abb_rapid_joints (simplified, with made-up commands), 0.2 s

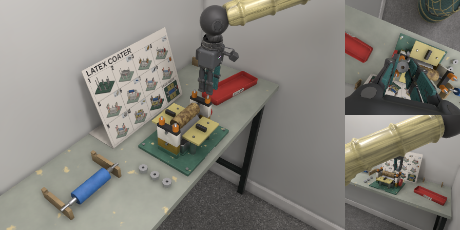R joints 154 60 21 111 -67 -73 -138, 642 -465 203, 0 0 -100, 21 98 0, 27. Torso joints 605. Base. Camera 432 397 792, 29 -72 -63, -93 -37 0
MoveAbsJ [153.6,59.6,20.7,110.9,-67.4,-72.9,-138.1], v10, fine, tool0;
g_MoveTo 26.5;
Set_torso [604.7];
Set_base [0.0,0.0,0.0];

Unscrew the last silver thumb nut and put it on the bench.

MoveAbsJ [153.2,55.8,21.4,111.5,-64.5,-71.2,-120.5], v200, fine, tool0;
g_MoveTo 0.0;
